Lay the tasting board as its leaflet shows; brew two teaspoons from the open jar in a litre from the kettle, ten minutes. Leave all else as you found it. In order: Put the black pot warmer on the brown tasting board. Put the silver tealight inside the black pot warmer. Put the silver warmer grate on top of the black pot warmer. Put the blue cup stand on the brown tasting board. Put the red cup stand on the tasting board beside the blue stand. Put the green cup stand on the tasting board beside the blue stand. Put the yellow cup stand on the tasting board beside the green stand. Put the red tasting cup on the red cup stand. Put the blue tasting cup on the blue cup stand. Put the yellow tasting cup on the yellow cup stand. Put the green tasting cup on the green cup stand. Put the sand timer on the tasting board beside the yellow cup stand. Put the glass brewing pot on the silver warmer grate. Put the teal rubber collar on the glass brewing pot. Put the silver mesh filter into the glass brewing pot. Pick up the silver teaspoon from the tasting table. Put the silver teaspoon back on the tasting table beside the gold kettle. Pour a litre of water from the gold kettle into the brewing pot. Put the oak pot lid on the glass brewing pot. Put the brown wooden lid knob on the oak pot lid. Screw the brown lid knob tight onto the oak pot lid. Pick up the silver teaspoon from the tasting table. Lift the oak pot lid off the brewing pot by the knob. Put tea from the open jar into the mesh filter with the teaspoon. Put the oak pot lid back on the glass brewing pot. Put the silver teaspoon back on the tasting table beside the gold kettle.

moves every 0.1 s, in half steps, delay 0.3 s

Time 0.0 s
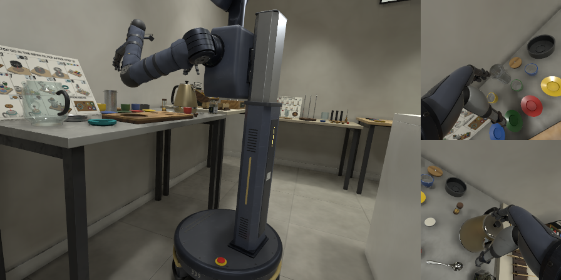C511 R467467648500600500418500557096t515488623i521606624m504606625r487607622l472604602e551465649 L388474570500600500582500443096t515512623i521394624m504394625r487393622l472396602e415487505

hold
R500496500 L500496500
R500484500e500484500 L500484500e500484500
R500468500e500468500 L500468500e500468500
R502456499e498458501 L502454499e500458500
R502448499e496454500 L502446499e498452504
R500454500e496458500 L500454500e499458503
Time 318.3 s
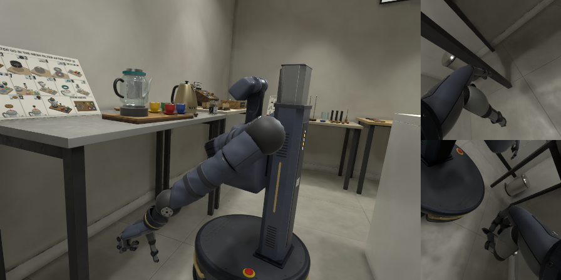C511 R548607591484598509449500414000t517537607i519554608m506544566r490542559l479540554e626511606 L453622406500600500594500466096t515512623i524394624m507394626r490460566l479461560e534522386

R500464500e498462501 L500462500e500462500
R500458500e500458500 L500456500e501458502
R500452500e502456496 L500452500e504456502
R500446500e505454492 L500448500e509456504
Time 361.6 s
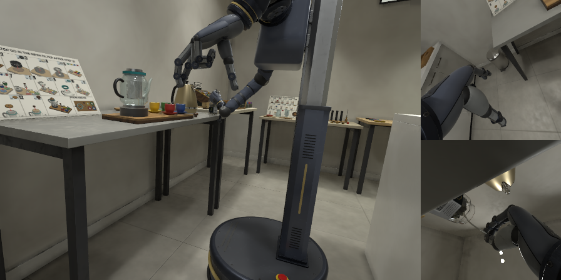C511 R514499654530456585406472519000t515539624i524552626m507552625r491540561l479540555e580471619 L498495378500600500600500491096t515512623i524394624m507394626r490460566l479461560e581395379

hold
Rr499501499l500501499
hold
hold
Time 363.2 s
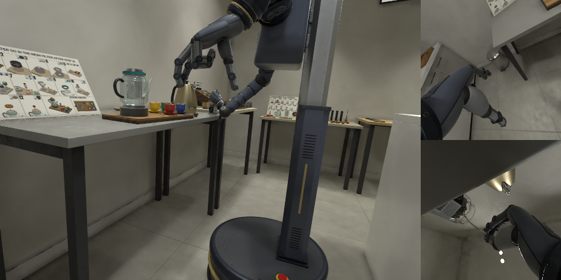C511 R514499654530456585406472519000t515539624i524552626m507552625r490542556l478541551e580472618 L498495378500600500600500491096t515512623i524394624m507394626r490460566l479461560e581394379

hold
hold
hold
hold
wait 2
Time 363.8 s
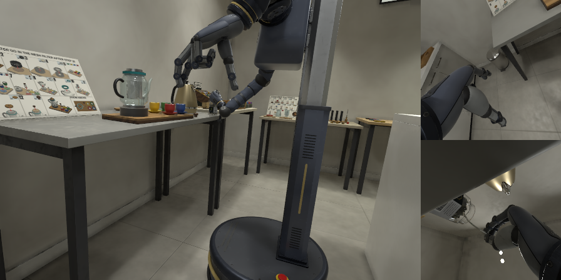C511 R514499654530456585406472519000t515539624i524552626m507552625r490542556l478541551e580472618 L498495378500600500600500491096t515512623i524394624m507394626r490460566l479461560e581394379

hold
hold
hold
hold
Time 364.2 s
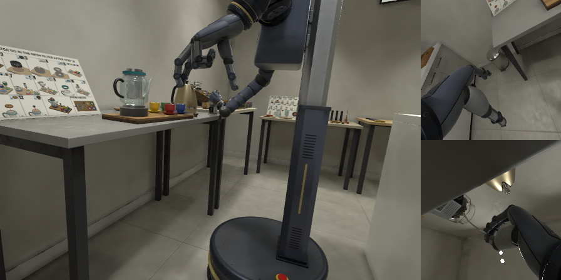C511 R514499654530456585406472519000t515539624i524552626m507552625r490542556l478541551e580472618 L498495378500600500600500491096t515512623i524394624m507394626r490460566l479461560e581394379

hold
hold
hold
hold
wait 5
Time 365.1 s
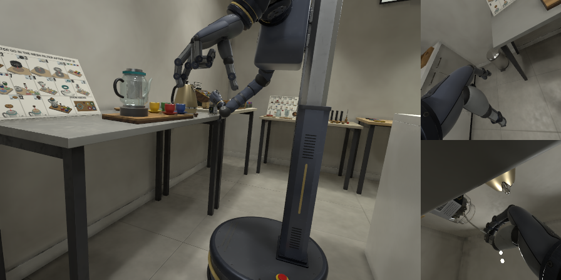C511 R514499654530456585406472519000t515539624i524552626m507552625r490542556l478541551e580472618 L498495378500600500600500491096t515512623i524394624m507394626r490460566l479461560e581394379

hold
hold
hold
hold
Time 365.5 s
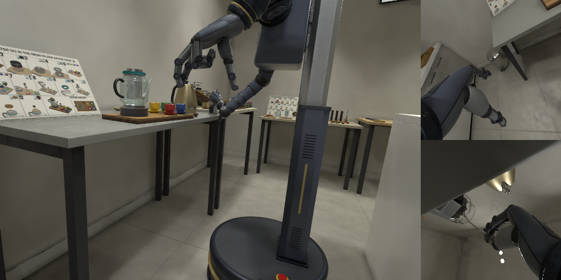C511 R514499654530456585406472519000t515539624i524552626m507552625r490542556l478541551e580472618 L498495378500600500600500491096t515512623i524394624m507394626r490460566l479461560e581394379

hold
hold
hold
hold
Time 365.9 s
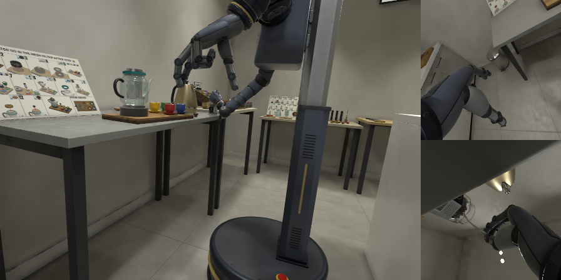C511 R514499654530456585406472519000t515539624i524552626m507552625r490542556l478541551e580472618 L498495378500600500600500491096t515512623i524394624m507394626r490460566l479461560e581394379

hold
hold
hold
R499496503496500498500
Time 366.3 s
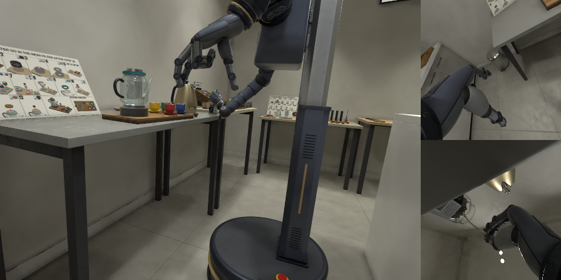C511 R514499654530456585406472519000t515539624i524552626m507552625r490542556l478541551e580472618 L498495378500600500600500491096t515512623i524394624m507394626r490460566l479461560e581394379

R498490504491498494500
R496484509484496489500
R494480513480496487500
R491476515476496484500
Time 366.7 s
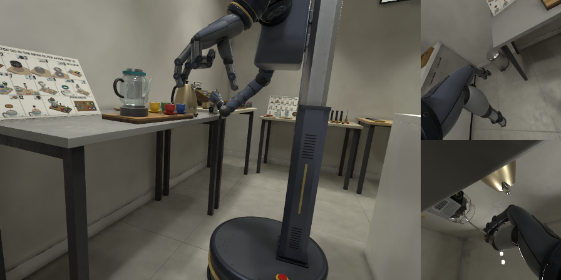C511 R514498655529457586405473519000t515539624i524552626m507552625r490542556l478541551e581471619 L498495378500600500600500491096t515512623i524394624m507394626r490460566l479461560e581394379

R491472515475494483500
R491472515475494483500
R492474514476492484500
R494474513479486485500
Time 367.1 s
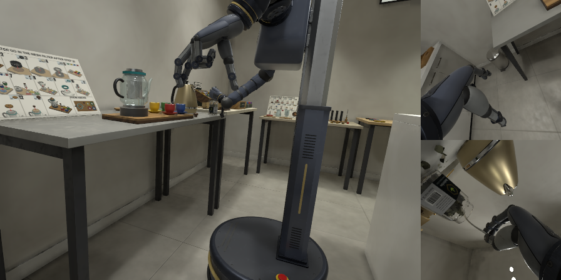C511 R512494658522469592403487519000t515539624i524552626m507552625r490542556l478541551e585464623 L498495378500600500600500491096t515512623i524394624m507394626r490460566l479461560e581394379

R495474515484480486500
R497474514485478488500
R497476514484476486500
R496476512484476486500
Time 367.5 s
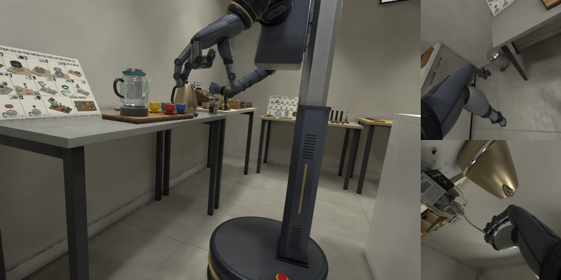C511 R510488661509484598400503509000t515539624i524552626m507552625r490542556l478541551e593448629 L498495378500600500600500491096t515512623i524394624m507394626r490460566l479461560e581394379

R494476509484476486500
R492480505487476487500
R492484503491476486500
R494488502498476485500
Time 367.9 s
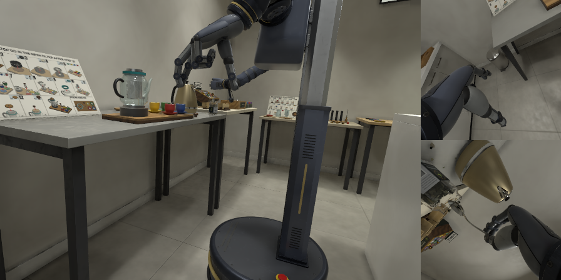C511 R508484664490496599401514490000t515539624i524552626m507552625r490542556l478541551e600434631 L498495378500600500600500491096t515512623i524394624m507394626r490460566l479461560e581394379

R494490499502474485500
R495494496504474483500
R495494496505474485500
R492494495507474484500
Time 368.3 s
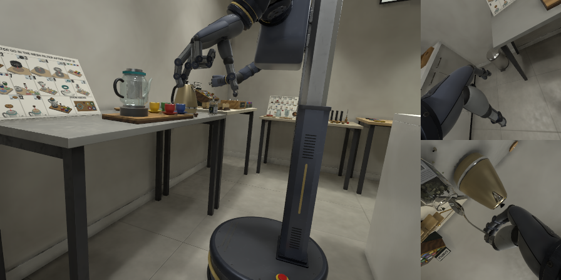C511 R506481664474501596406523474000t515539624i524552626m507552625r490542556l478541551e604426630 L498495378500600500600500491096t515512623i524394624m507394626r490460566l479461560e581394379

R491496494507474484500
R490496492507474484500
R490496492505474485500
R493496493505476485500
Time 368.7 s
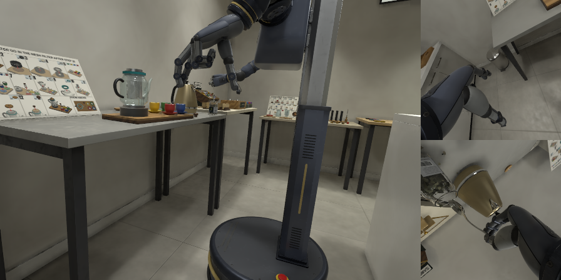C511 R503480662455501589417535458000t515539624i524552626m507552625r490542556l478541551e607420629 L498495378500600500600500491096t515512623i524394624m507394626r490460566l479461560e581394379

R493496493506476487500
R494496494504482491500
R496500498502490492500
hold
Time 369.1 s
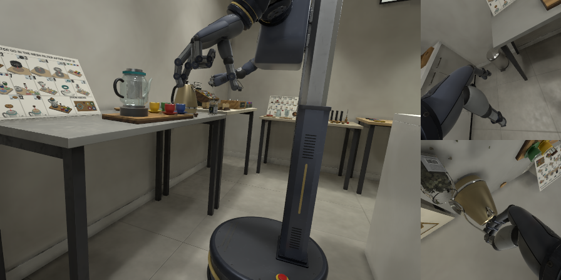C511 R501479660439503579431546445000t515539624i524552626m507552625r490542556l478541551e609416628 L498495378500600500600500491096t515512623i524394624m507394626r490460566l479461560e581394379

R500500500500498500500
R500500500
hold
R499500498502502499500
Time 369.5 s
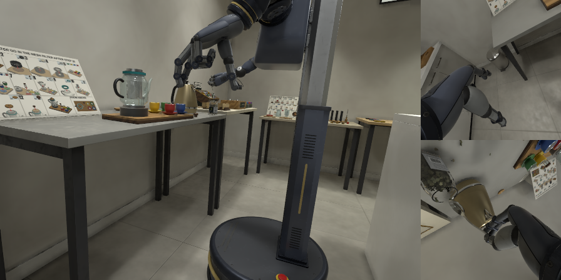C511 R500479659434505575437550441000t515539624i524552626m507552625r490542556l478541551e610415628 L498495378500600500600500491096t515512623i524394624m507394626r490460566l479461560e581394379

R498506494507506496500
R501516490510512494500
R503526493508510495500
R503532498504504495500
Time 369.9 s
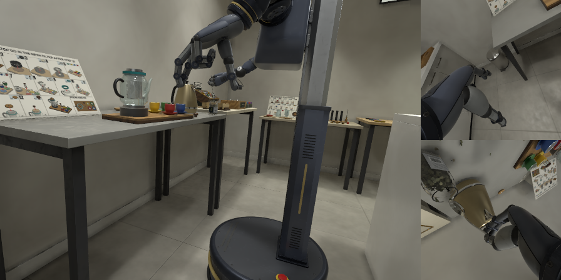C511 R500480659435504576436552443000t515539624i524552626m507552625r490542556l478541551e609415628 L498495378500600500600501491096t515512623i524394624m507394626r490460566l479461560e581394379

R503536501502500496500
R501538502
R501542502502500496500
R501546502
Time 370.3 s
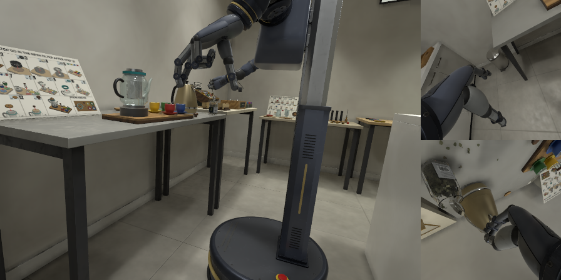C511 R501486658439503579436557448000t515539624i524552626m507552625r490542556l478541551e607419629 L498495378500600500600500491096t515512623i524394624m507394626r490460566l479461560e581394379

R502548499502500496500
R503546501504500495500
R500534500506500491500
R499522498509500487500
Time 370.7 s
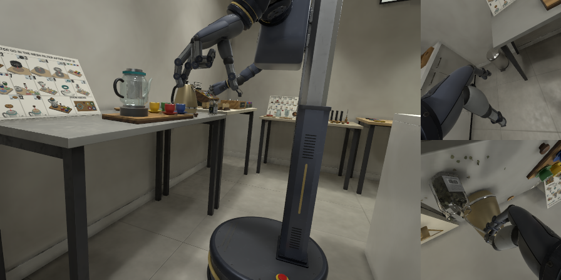C511 R501496659439503579437559449000t515539624i524552625m507552625r490542556l478541551e604426630 L498495378500600500600500491096t515512623i524394624m507394626r490460566l479461560e581394379

R492512495513500483500
R487506491517500478500
R484500489518500477500
R485496488517500478500
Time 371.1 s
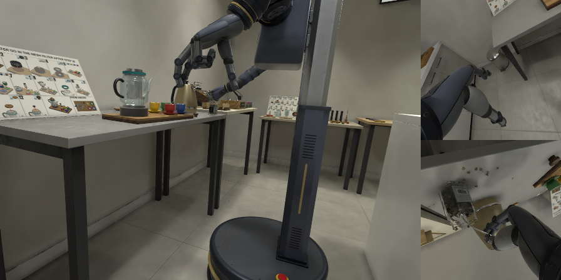C511 R501501658439503579442567453000t515538624i524551625m507552625r490542556l478541551e603430630 L498495378500600500600501491096t515512623i524394624m507394626r490460566l479461560e581394379

R485494488515500479500
R485492488515500479500
R485492488515500479500
R486492490513500480500
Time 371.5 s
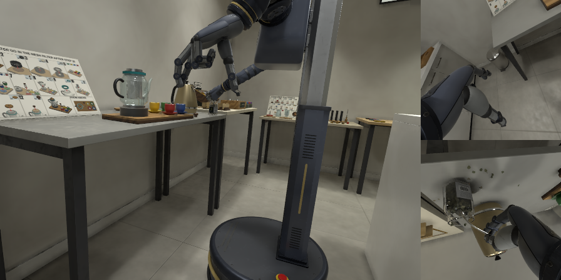C511 R497501656439503580454581463000t515539624i524552625m507552625r490542556l478541551e601433631 L498495378500600500600500491096t515512623i524394624m507394626r490460566l479461560e581395379

R486488490509500485500
R487486491510500489500
R486494490514500484500
R486506490517500478500
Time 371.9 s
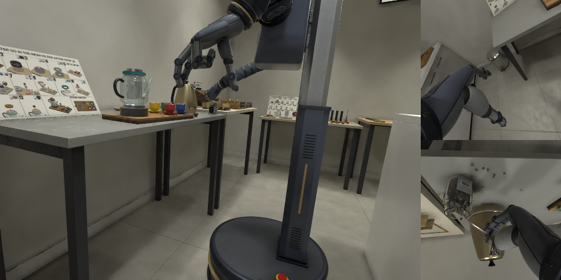C511 R494500654440504580468590471000t515539624i524552626m507552625r490542556l478541551e597436631 L498495378500600500600500491096t515512623i524394624m507394626r490460566l479461560e581394379

R487510491518500477500
R490514492518502477500e467524500
R491514494517502478500
R492512495517500478500
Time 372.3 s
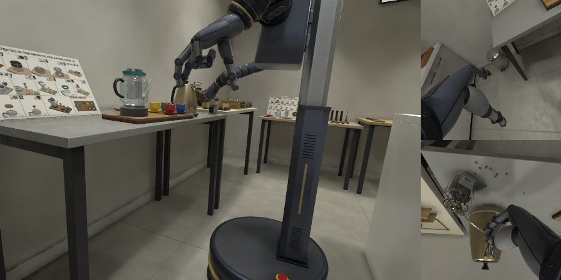C511 R491500651440503580482597483000t515539624i524552626m507552625r490542556l478541551e592442631 L498495378500600500600500491096t515512623i524394624m507394626r490460566l479461560e581394379

R494514494517500475500
R494514494518500477500
R493510497516500480500
R495504496513500483500
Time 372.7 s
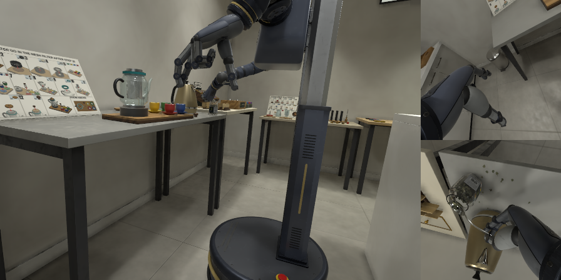C511 R489503650441503581500600496000t515539624i524552626m507552625r490542556l478541551e584447630 L498495378500600500600500491096t515512623i524394624m507394626r490460566l479461560e581394379

R499500498509502487500
R500498500505502492500
R500498500502500496500
hold
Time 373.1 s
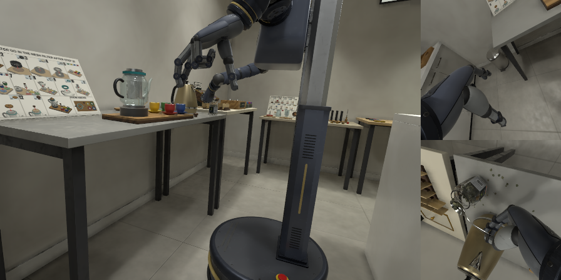C511 R489504649441503581513599507000t515539624i524552626m507552625r490542556l478541551e580450629 L498495378500600500600500491096t515512623i524394624m507394626r490460566l479461560e581394379

hold
hold
hold
hold
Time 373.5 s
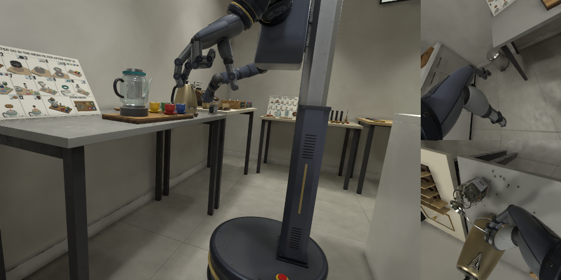C511 R488504649441503581515599508000t515539624i524552626m507552625r490542556l478541551e579450629 L498495378500600500600500491096t515512623i524394624m507394626r490460566l479461560e581394379

R500500500499500503500
R500498500497500507500
R503496501491500513500
R504494502487498517500
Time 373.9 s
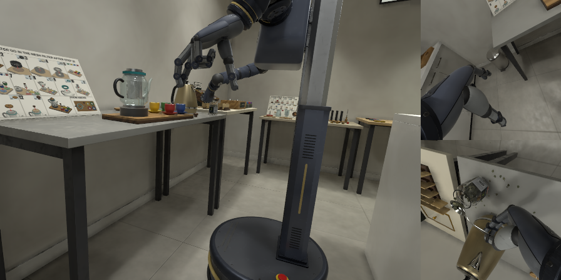C511 R488504649441502581514599507000t515539624i524552626m507552625r490542556l478541551e579450629 L498495378500600500600500491096t515512623i524394624m507394626r490460566l479461560e581394379

R505490504485498521500
R508486505483500522500
R508484505483500522500
R508484505482500523500
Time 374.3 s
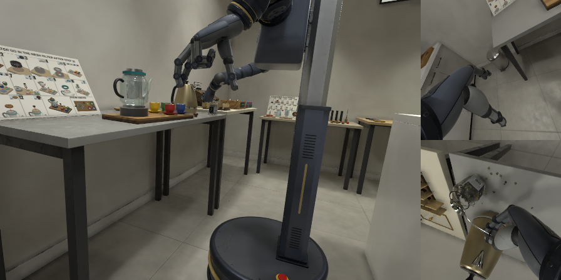C511 R489503650441502580504600500000t515539624i524552626m507552625r490542556l478541551e582449630 L498495378500600500600500491096t515512623i524394624m507394626r490460566l479461560e581394379

R509486506482498523500
R510486508483500522500
R510486508483500522500
R510488508482498523500
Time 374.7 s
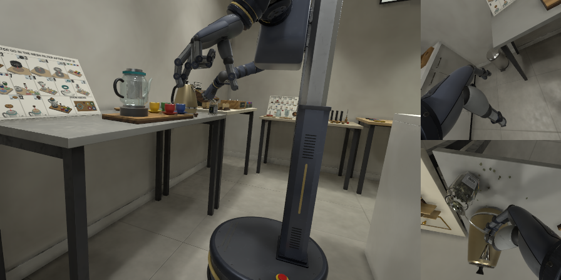C511 R491500651440503580486598486000t515539624i524552626m507552625r490542556l478541551e589443631 L498495378500600500600500491096t515512623i524394624m507394626r490460566l479461560e581394379

R513490509482498523500
R514490510483500522500
R514492510484500524500
R512494511484500524500
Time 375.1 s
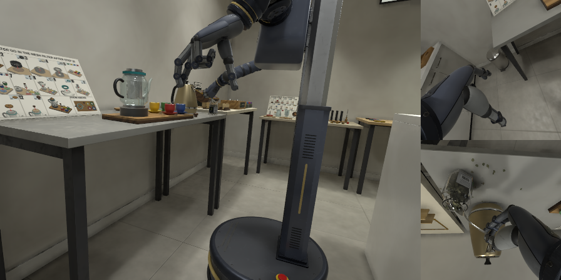C511 R493497653439503580468590472000t515539624i524552626m507552625r490542556l478541551e597435631 L498495378500600500600500491096t515512623i524394624m507394626r490460566l479461560e581394379

R514496510483500522500
R515496512483500522500
R515500512483500522500
R517504513483500522500
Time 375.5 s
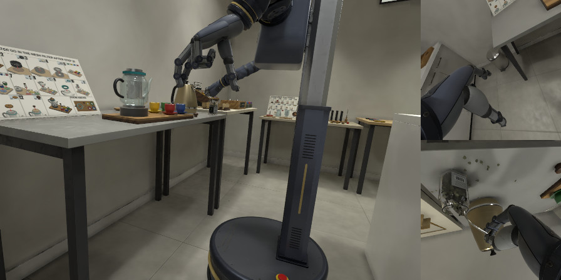C511 R496495655439502579452579461000t515539624i524552626m507552625r490542556l478541551e602430631 L498495378500600500600500491096t515512623i524394624m507394626r490460566l479461560e581394379

R516510511486500518500
R513516509488500515500
R509526506492500510500
R508532505496500505500
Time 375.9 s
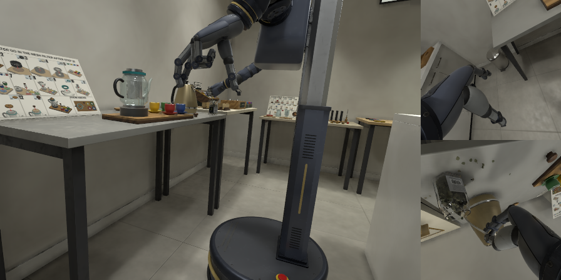C511 R499496657439502579442567453000t515539624i524552626m507552625r490542556l478541551e604427630 L498495378500600500600500491096t515512623i524394624m507394626r490460566l479461560e581394379

R505530504502500499500
R502524503506500491500
R501516502
hold
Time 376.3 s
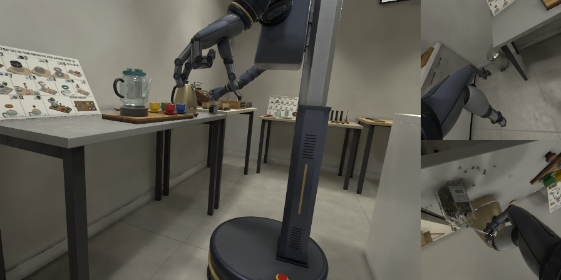C511 R501501659439502579438561450000t515539624i524551625m507552625r490542556l478541551e603429630 L498495378500600500600500491096t515512623i524394624m507394626r490460566l479461560e581394379

hold
hold
hold
R496500498506500491500
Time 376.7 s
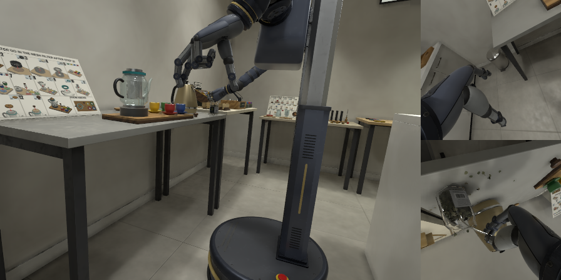C511 R501504659439503579441565452000t514539624i524551625m507552625r490542556l478541551e603431630 L498495378500600500600500491096t515512623i524394624m507394626r490460566l479461560e581394379

R492500495514500482500
R487498491516500480500
R484494489516500480500
R484492489515500479500
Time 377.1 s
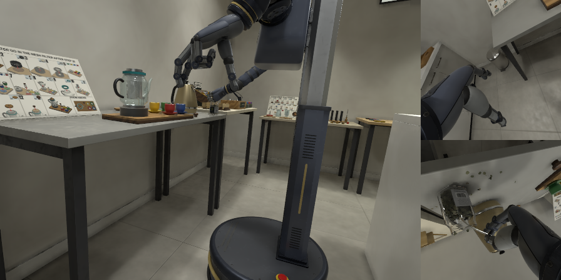C511 R500504658439503579445571455000t515539624i524551625m507552625r490542556l478541551e602432631 L498495378500600500600500491096t515512623i524394624m507394626r490460566l479461560e581394379

R485494488515500479500
R487498487515500479500
R486500490515500479500
R487500491515500479500
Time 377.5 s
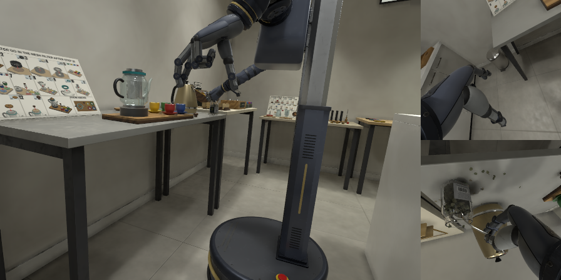C511 R497502656439503579457583465000t515539624i524551625m507552625r490542556l478541551e600434631 L498495378500600500600500491096t515512623i524394624m507394626r490460566l479461560e581394379

R486500490516500480500
R486496490514500482500
R486494490513500483500
R486496490513500483500
